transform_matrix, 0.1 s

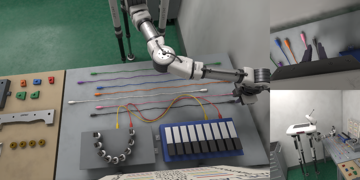R 636 537 61, -3 13 -99, 98 18 0, 22. Base. Camera 945 106 824, -38 -10 -92, -10 99 -6
matrix: -0.180 0.983 -0.025 0.636 0.974 0.182 0.134 0.537 0.136 -0.001 -0.991 0.061; gripper: 0.022
base: 0.000 0.000 0.000

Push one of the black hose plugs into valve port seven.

matrix: -0.177 0.984 -0.023 0.636 0.974 0.179 0.138 0.539 0.140 0.002 -0.990 0.059
